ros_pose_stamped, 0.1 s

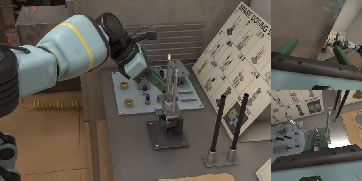R 534 -413 177, 67 -15 -73, -22 -98 0, 17. L 332 211 547, 70 -70 -14, -70 -71 7, 110. Base. Camera 210 -1063 646, 30 77 -56, 93 -35 2
right_pose: {position: {x: 0.5339, y: -0.4135, z: 0.1769}, orientation: {x: 0.923, y: -0.101, z: 0.368, w: 0.041}}
right_gripper: {position: 0.0165}
left_pose: {position: {x: 0.3318, y: 0.2115, z: 0.5467}, orientation: {x: 0.706, y: -0.264, z: 0.598, w: 0.270}}
left_gripper: {position: 0.1100}
base: {forward: 0.0000, left: 0.0000, turn_left: 0.000}

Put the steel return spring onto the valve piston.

right_pose: {position: {x: 0.5274, y: -0.4118, z: 0.1791}, orientation: {x: 0.924, y: -0.100, z: 0.366, w: 0.041}}
left_pose: {position: {x: 0.3322, y: 0.2115, z: 0.5466}, orientation: {x: 0.707, y: -0.264, z: 0.598, w: 0.270}}
base: {forward: 0.0001, left: 0.0001, turn_left: 0.000}
